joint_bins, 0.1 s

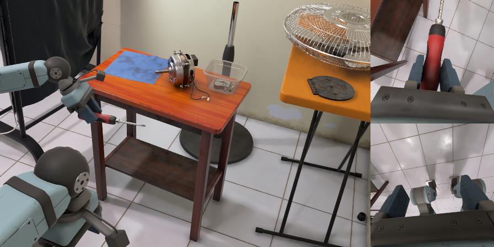R joints 71 12 -83 97 -108 95 -97, 510 38 725, 0 0 -100, 0 -100 0, 94. L joints -40 1 47 129 43 -67 -25, 210 563 573, 56 12 -82, 20 -98 0, 31. Torso joints 85. Camera 804 -302 1312, -26 76 -59, 93 36 7

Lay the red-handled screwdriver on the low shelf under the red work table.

128 128 128 128 128 128 128 255 128 128 128 128 128 128 128 0 121
